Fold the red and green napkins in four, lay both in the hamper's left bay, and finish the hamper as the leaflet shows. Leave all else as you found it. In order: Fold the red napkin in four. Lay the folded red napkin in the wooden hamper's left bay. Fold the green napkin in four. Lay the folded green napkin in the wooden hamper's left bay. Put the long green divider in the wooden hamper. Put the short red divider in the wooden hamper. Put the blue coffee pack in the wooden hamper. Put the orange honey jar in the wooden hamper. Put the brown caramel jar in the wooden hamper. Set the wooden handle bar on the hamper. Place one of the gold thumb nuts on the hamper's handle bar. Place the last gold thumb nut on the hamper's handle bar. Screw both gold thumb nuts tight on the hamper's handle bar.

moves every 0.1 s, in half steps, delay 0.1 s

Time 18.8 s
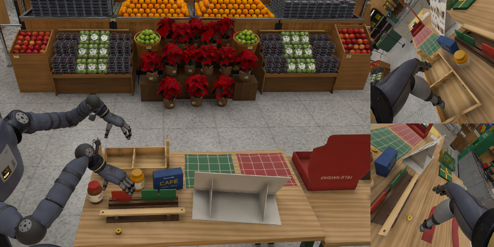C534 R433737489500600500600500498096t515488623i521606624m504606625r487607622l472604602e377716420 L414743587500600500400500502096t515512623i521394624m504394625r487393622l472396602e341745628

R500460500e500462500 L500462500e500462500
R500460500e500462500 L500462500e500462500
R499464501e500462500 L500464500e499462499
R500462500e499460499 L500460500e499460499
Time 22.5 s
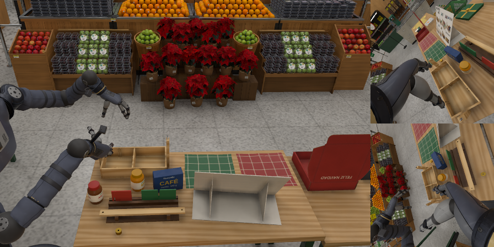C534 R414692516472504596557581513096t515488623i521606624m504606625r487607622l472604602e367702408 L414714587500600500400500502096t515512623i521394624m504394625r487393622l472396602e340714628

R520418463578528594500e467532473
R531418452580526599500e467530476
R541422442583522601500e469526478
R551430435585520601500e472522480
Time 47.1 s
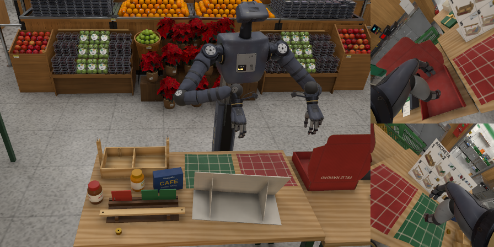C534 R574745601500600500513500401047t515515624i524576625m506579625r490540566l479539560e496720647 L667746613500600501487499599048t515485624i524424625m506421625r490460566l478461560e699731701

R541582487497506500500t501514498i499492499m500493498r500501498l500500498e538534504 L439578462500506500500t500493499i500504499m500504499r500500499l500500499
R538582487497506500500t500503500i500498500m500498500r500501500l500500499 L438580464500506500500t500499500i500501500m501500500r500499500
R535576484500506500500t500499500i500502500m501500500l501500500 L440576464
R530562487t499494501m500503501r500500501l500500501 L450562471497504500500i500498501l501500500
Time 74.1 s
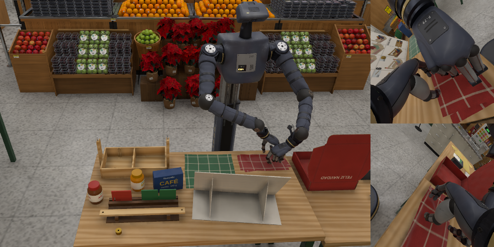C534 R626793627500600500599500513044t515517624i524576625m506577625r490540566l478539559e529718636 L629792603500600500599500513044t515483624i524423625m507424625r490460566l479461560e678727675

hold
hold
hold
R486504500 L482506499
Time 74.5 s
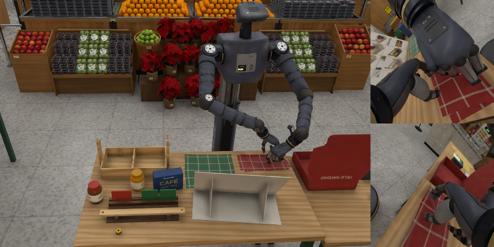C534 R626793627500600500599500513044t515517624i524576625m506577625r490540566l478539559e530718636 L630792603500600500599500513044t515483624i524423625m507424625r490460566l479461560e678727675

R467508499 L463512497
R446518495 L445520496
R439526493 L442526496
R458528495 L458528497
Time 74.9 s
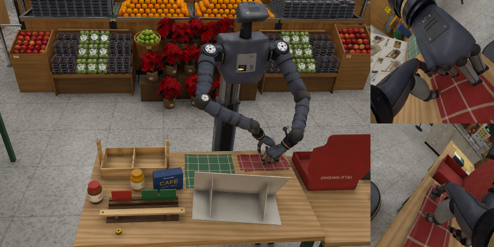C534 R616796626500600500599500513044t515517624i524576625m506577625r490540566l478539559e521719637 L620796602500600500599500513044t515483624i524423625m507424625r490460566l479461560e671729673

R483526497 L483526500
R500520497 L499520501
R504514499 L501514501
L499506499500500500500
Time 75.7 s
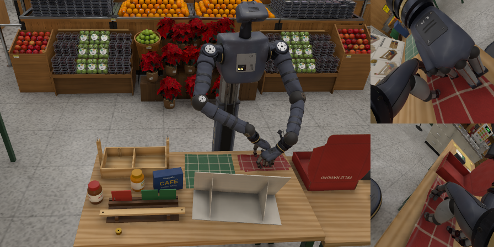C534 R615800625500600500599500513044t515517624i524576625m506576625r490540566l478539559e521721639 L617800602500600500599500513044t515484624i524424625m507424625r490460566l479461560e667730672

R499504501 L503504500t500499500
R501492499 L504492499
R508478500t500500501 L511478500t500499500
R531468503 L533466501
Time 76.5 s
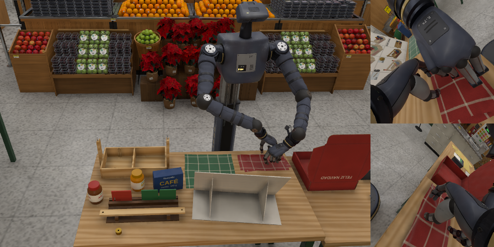C534 R624793627500600500599500513044t515517625i524576625m506577625r490540566l478539559e527718636 L627793603500600500599500513044t515483624i524424625m506424626r490460566l479461560e676728674

hold
R497500500
hold
hold
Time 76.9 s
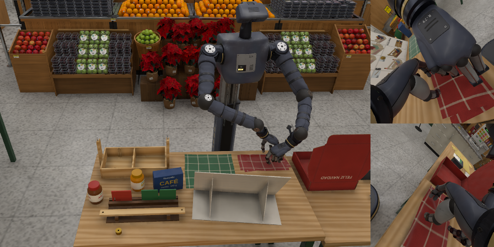C534 R625792627500600500599500513044t515517624i524576625m506577625r490540566l478539559e529718636 L628792603500600500599500513044t515483624i524424625m506424626r490460566l479461560e677727675

L501500501
R490504499 L492502500
R475508497 L473508499e486498492
R459516496 L456518496
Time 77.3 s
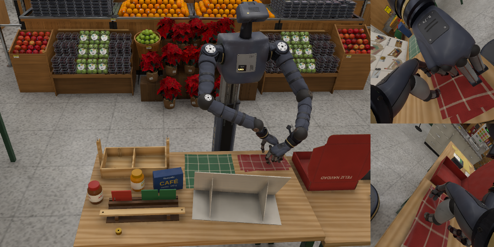C534 R624793627500600500599500513044t515517624i524576625m506577625r490540566l478539559e528718636 L627793603500600500599500513044t515483624i524424625m506424626r490460566l479461560e677727675

R446522495 L445524493
R452528495 L450528496
R476528496 L473526502
R494524500 L494524503
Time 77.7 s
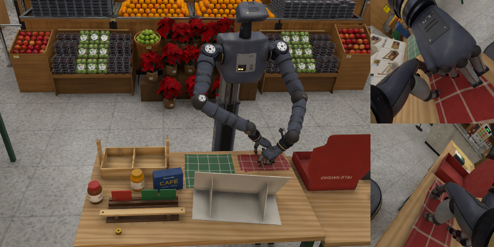C534 R614799625500600500599500513044t515517624i524576625m506577625r490540566l478539559e520720638 L617798602500600500599500513044t515483624i524424625m506423626r490460566l479461560e668729672

R501516501 L503518503
R501512501 L501510501
L501508501m501500500
hold
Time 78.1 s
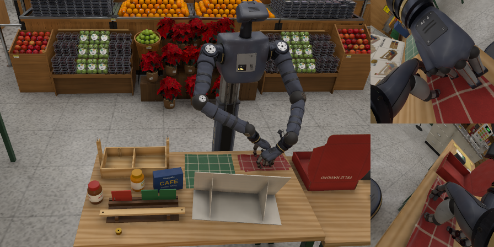C534 R615800626500600500599500513044t515517624i523575625m506576625r490540566l478539559e521721639 L617800602500600499599500513044t515483624i524424625m506424625r490460566l479461560e667730672

hold
Rt500501501
R499502501 L504500501
R501488501m500501501 L507486501t501500500
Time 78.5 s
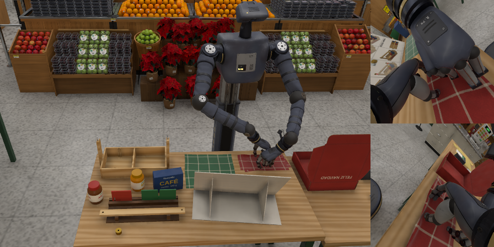C534 R615800626500600500599500513044t515517624i523576625m506576625r490540566l478539559e521721639 L617800602500600500599500513044t515483624i524424625m507424625r490460566l479461560e667730672

R518472504t501501500i500501500 L521472501
R542462505t501500500 L544464504
R554466508e541486487 L555468507
R548476505t500499500e538488490 L548478505
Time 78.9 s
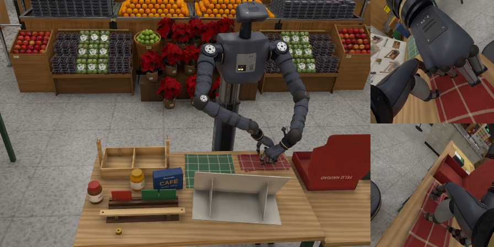C534 R620794626500600500599500513044t515518625i524577625m506577626r490540566l478539559e523719637 L623795603500600500599500513044t515483624i524424625m507424625r490460566l479461560e673729674

R530488504i500499500e525492494 L530490501
R511496500 L510496499
hold
L497500500
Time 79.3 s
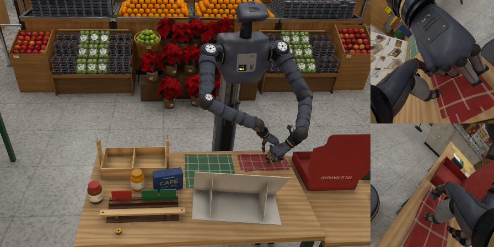C534 R626792627500600500599500513044t515517625i524576625m506577626r490540566l478539559e529717636 L629793603500600500599500513044t515483624i524424625m507424625r490460566l479461560e678727675

hold
R492502500 L494502500
R476508496 L477508497
R459516493 L460516495
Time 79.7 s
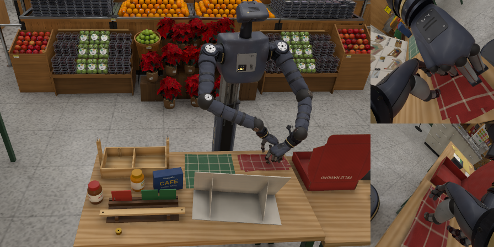C534 R624793627500600500599500513044t515517625i524576625m506577626r490540566l478539559e528717636 L628793603500600500599500513044t515483624i524424625m507424625r490460566l479461560e677727675

R446526495 L448522493
R452530495 L453524493
R473528496 L473526499
R493524499 L493522501
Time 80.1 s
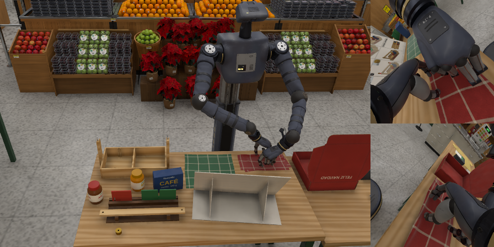C534 R615798626500600500599500513044t515517625i524576625m506577626r490540566l478539559e521719638 L618798602500600500599500513044t515483624i524424625m507424625r490460566l479461560e670729672

R501518501 L503518503
R503510500 L503510500
R497510500m500501500 L500506500
Rt500502500 Lt499500500
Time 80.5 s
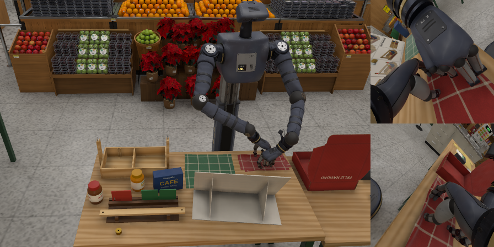C534 R615800625500600500599500513045t515516625i523576625m506575625r490540566l478539559e521721639 L618800602500600500599500513044t515483624i524424625m507424625r490460566l479461560e667730672

Ri500501500 Lm499500500
hold
Rt500506500i500495500m500495500 Lt500495500i500505500m500505500
Lm500504500
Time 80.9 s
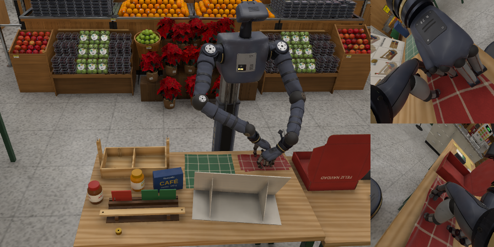C534 R615800625500600500599500513045t515516625i523576625m506576625r490540566l478539559e521721639 L618800602500600500599500513044t515483624i523424625m506424625r490460566l479461560e667730672

Lm500504500
R499508499t500506500i500495500m500495500 Lt500496500i500505500m500504500
Ri500495500m500495500 L503504500t500496500m500504500
Rt500506500i500495500m500495500 L501504501t500496500i500504500m500504500
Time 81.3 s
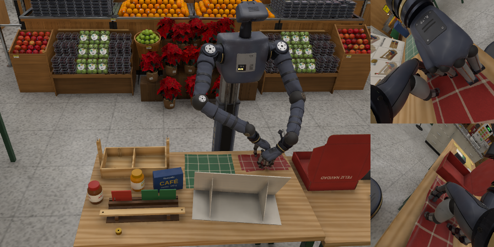C534 R614800625500600500599500513035t515520625i524570625m506570625r490540566l478539559e521721639 L617800602500600500599500513034t515479624i524430625m506430625r490460566l479461560e667730672

Rt500507499i500495500m500495500 Lt500496500i500505500m500504500
Ri500495500m500495500 Lt500495500m500504500
R500508500t500507499i500495500m500495500 Li500505500m500504500
Ri500495500m500495500 Lt500495500i500505500m500504500
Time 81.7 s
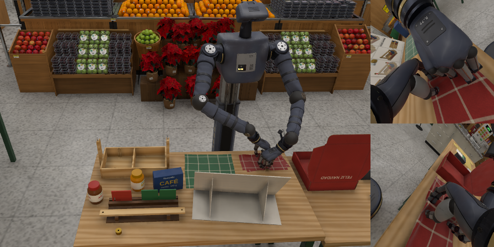C534 R615800625500600500599500513023t515525624i524564625m506564625r490540566l478539559e521721639 L617800602500600500599500513025t515475624i524435625m506435625r490460566l479461560e667730672

Rt500504500i500495500m500495500 Lt500495500i500505500m500504500
R496506499t500503500i500495500m500495500 Lt500495500i500505500m500504500
Rt500504500i500495500m500495500 Lt500495500i500505500m500504500
Rt500504500i500495500m500495500 Lt500495500i500505500m500504500
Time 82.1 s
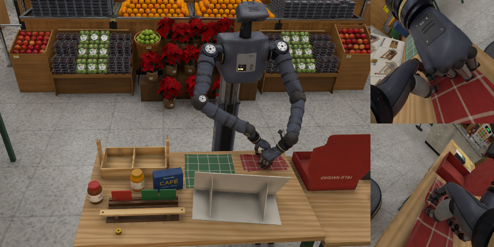C534 R615800625500600500599500513013t515530624i524558625m506558625r490540566l478539559e521721639 L618800602500600500599500513015t515470625i524441625m506439625r490460566l479461560e667730672

Rt500504500i500495500m500495500 L503504500t500494500i500505500m500504500
R497504500t500504500i500495500m500495500 L503502500t500494500i500505500m500504500
Rt499504500i500495500m500495500 Lt500494500i500506500m500504501
Rt499504500i500495499m500495500 L500500500t500494499i500506499m500505500
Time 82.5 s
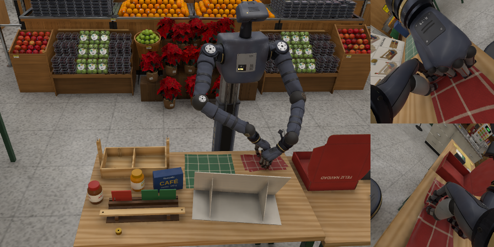C534 R615800625500600500599500513003t515534624i524552626m506552625r490540566l478539559e521721639 L618800602500600500599500513004t515465625i524446626m506444625r490460566l479461560e668730672

R521498507t500505500i500495499m500495500 L521496504t500493500i500507499m500505500e521494504
R562490517t500506500 L561490507t500494500m500506500e547492512
R572476518t500507499 L571476505t500493500m500506500
R542460511t501506498m499496498e525478486 L542460505t500493498m500503499
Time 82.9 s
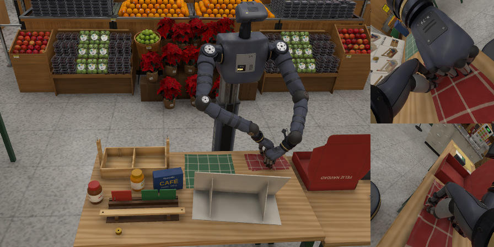C534 R622799627500600500599500513000t514535625i524549625m507549627r490540566l478539559e526721638 L625799603501600500599499513000t515462626i525450626m507448627r490460566l479461560e672729674

R510442504t502512496i498495498m499494496r500500499l501500499e496466482 L511442503t501486496i497506498m499506497r500500499l500500499
R493428504t502517494i497493497m499491495r500500497l501500497e482462482 L494428500t501480494i496509497m499509495r500500497l501500497
R492416503t502519494i497492497m499491495e479458482 L490418499t502479492i496510496m499510494
R497410500r500500497e482454482 L496410499t502479493r500500497
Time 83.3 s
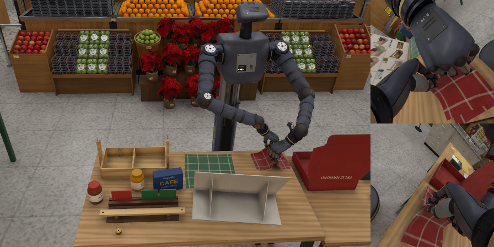C534 R625785628500600500599500513000t514536625i524548625m507549626r490540564l479540558e527715635 L628786604500600500599500513000t515461626i524449626m507449627r490460564l479461558e680726675

R501410499r500500497l501500498e486454483 L504408499r500500497l501499497
R506412500l501500498e490456485 L504408499m498510495
R503422500r500500497l500500498e493460487 L501418499r500500497
R499440501r500501497l500500498 L497436497r500500497l500500498
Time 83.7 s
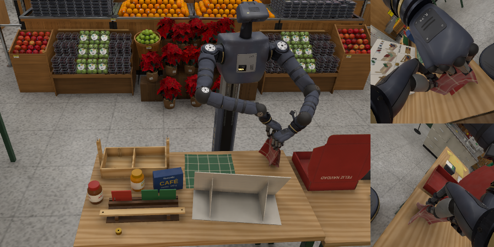C534 R626767628500600500599500513000t514536625i524548625m507549626r490540561l479540555e524706631 L629767604500600500599500513000t515461626i525450626m508449627r490460561l479460555e686719674

R497462500l500500498 L496460496l500500498
R499484501r500501497l500501498 L497482497r500499497l500500498
Rl500501498 Ll500499498
Rr500501498
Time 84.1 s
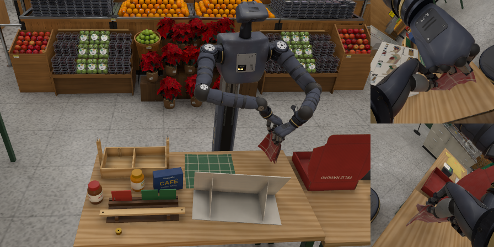C534 R625760628500600500599500513000t514536625i524548625m507549626r490541558l479540553e523701630 L628760604500600500599500513000t515461626i525449626m508449627r490460558l479460552e688716673

Rl500501499 Lr499499499
Rr500501499 Ll500499499
Rr500501499 L499500499r499499499
Lr500498499
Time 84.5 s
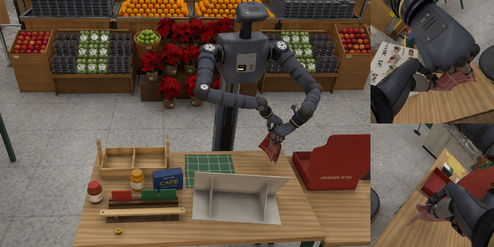C534 R625760628500600500599500513000t514536625i524548625m507549626r490542556l478541551e523701630 L628760604500600500599500513000t515461626i525449626m508449627r490459557l478459551e688716673

hold
hold
hold
hold
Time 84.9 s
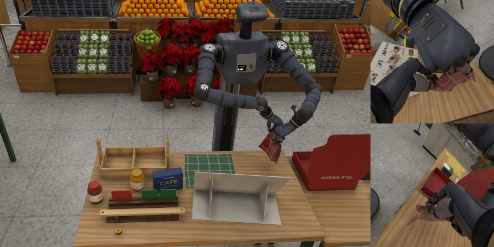C534 R625760628500600500599500513000t514536625i524548625m507549626r490542556l478541551e523701630 L628760604500600500599500513000t515461626i525449626m508449627r490457556l478459551e688716673

R483494500 L483492497
R465486499 L463482497
R441474498 L439472496
R431472499 L428470493
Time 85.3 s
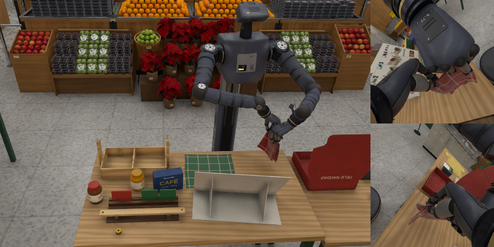C534 R621758627500600500599500513000t514536625i524548625m507549626r490542556l478541551e520700630 L624758603500600500599500513000t515461626i525449626m508449627r490457556l478459551e686715672

R453500499 L452496495
R494534500 L492532500
R540556503e540526497 L540558503
R571560505e566526493 L574562502
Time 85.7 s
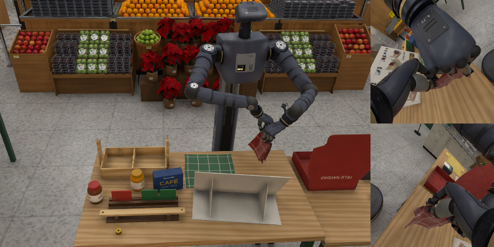C534 R613759627500600500599500513000t514536625i524548625m507549626r490542556l478541551e512700632 L616760603501600500599499513000t515461626i525449626m508449627r490457556l478459551e681716669

R583562507 L586562504
R581564509 L581560507
R572566507 L571560505
R559566505 L558560504
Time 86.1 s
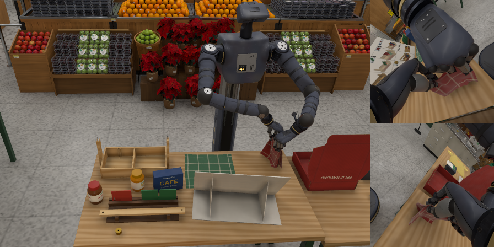C534 R632774628499600501599501513000t514536625i524548625m507549626r490542556l478541551e531709632 L635775604500600500599500513000t515461626i525449626m508449627r490457556l478459551e687721677

R531562503 L528558503e497512506
R501558501 L497556500
R486552500 L483550497
R483548500 L482544499
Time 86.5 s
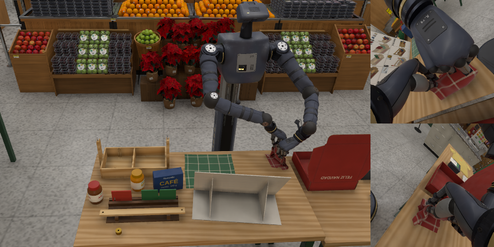C534 R635785628499600501599501513000t514536625i524548625m507549626r490542556l478541551e536714634 L638785604500600500599500513000t515461626i525449626m508449627r490457556l478459551e686723678

R492538500 L490532499
R500528503 L500524500
R504516504 L503514500
L503504500
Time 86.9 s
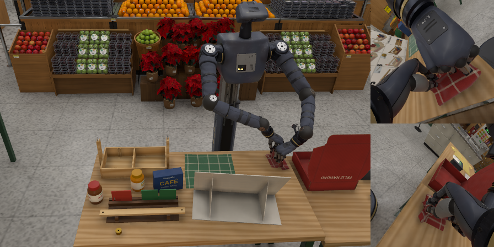C534 R633792628500600500599500513000t514536625i524548625m507549626r490542556l478541551e536719636 L636792604500600500599500513000t515461626i525449626m508449627r490457556l478459551e682726677

hold
L499498499
R499496501 L496496499
R494480500500502500500e490484490 L491480497
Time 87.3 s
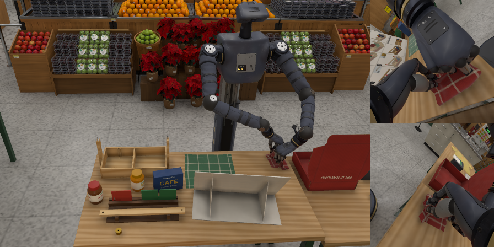C534 R633793628500600500599500513000t514536625i524548625m507549626r490542556l478541551e536719637 L636792604500600500599500513000t515461626i525449626m508449627r490457556l478459551e682726677

R489458497e479472485 L487458496500502500500
R482432493500504500500e467462482 L480430492500506500500
R474414492500506500500e460454480 L470412490500508500500
R463410492500506500500e450450482 L458406489500506500500
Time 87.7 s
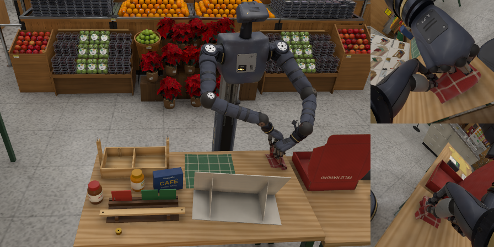C534 R630782627500600500599500510000t514536625i524548625m507549626r490542556l478541551e532714634 L633782603500600500599500510000t515461626i525449626m508449627r490457556l478459551e683724676

R450414493500504500500e442452488 L448410490500504500500
R436424493e429456495 L432418492
R424434495e422460502 L419426493
R417438496e418462509 L414430493
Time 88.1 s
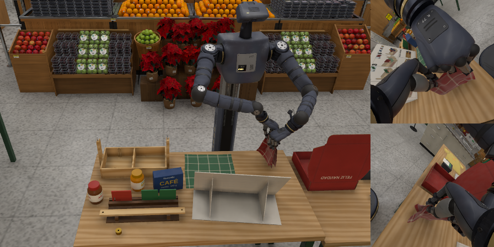C534 R619764625500600499600500508000t514536625i524548625m507549626r490542556l478541551e519704631 L621764601500600500600500508000t515461626i525449626m508449627r490457556l478459551e681718670

R417438496 L414432493
R414448496501500501500 L414446493
R414462496 L412462495
R411480496 L411480493e442482471
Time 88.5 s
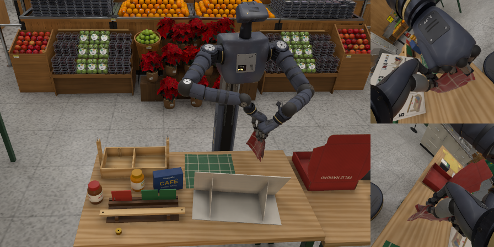C534 R600752624500600499600500508000t514536625i524548625m507549626r490542556l478541551e501696635 L602752600500600500600500507000t515461626i525449626m508449627r490457556l478459551e673713663

R411496496 L411496493e438486475
R426516498 L426514495e445498485
R453530499 L452530497
R492544500 L492544500
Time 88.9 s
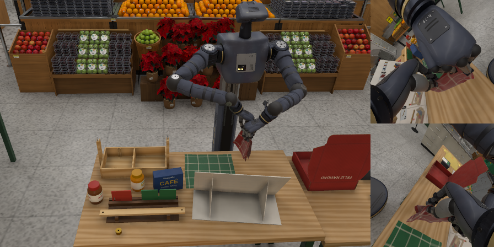C534 R583753623500600499600500508000t514536625i524548625m507549626r490542556l478541551e486694643 L585753599500600500600500507000t515461626i525449626m508449627r490457556l478459551e660711658

R527552501 L525552500
R548556503 L548556503
R555556504e549526476 L559556505
R554560505 L557560505
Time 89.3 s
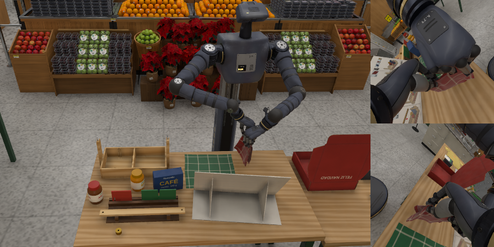C534 R589763623500600500600500508000t514536625i524548625m507549626r490542556l478541551e489699642 L590764600500600500600500508000t515461626i525449626m508449627r490457556l478459551e660715660

R552560504 L551564505
R548566505 L542568505
R540570505500500497500 L535570504500500497500
R523568503501502493500 L521568501501500493500
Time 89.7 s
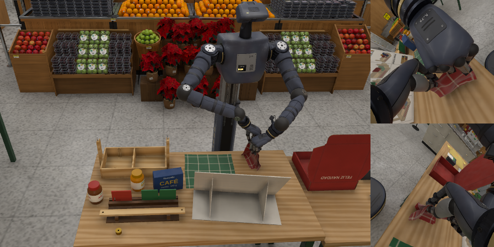C534 R599777624500600500600500508000t514536625i524548625m507549626r490542556l478541551e500706638 L600777601500600500600500508000t515461626i525450626m508449627r490457556l478459551e665722665

R509564503499502490500 L507564499501500490500
R507560501499500487500 L506556497500500489500
R518554501500500486500 L516548498500500486500
R537542503501500484500 L535536501500500486500e503496497
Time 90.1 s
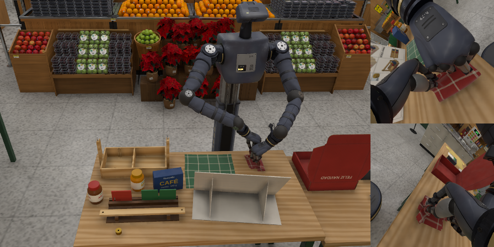C534 R601790624507600501599493507000t514536625i524548625m507549626r490542556l478541551e503715641 L603791601507600501599493508000t515461626i525449626m508449627r490457556l478459551e661725666

R552528504500500486500 L551524505500500486500
R561520504500500489500e542524500 L561514504500500489500
R561516507500500492500 L558510504500500492500
R559512505500500494500 L555508504500500494500
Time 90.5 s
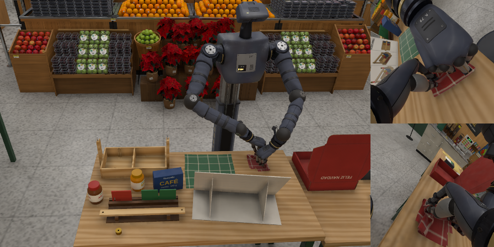C534 R612795625516599502598484508000t514536625i524548625m507549626r490542556l478541551e509722642 L614796601517599501598483508000t515461626i525450626m508449627r490457556l478459551e664724667

R559510505500500494500 L557506502501500496500
R562508505 L557506502501500496500
R561506507 L557506502
R551504505500500497500 L548504503
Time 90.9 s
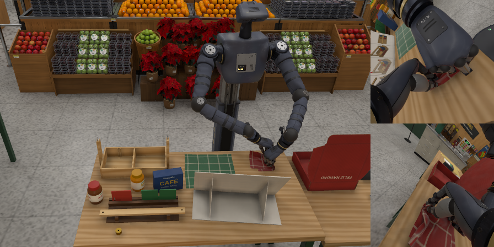C534 R624797626519598502598481508000t514536625i524548625m507549626r490542556l478541551e520725642 L626797602520598502598480508000t515461626i525450626m508449627r490457556l478459551e670724669

R537502505 L535502501500500497500
R521502504 L517500500
hold
hold
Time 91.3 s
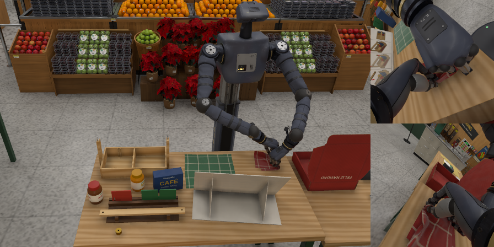C534 R631797626520598502598480508000t514536625i524548625m507549626r490542556l478541551e526727642 L633798603521598502597479508000t515461626i525450626m508449627r490457556l478459551e673724670

hold
R494484503499500504500e494480486 L492484500499500504500
R484464502497500509500e486462475 L483464497499500510500
R475442500499500513500e477448469 L473442496499500516500
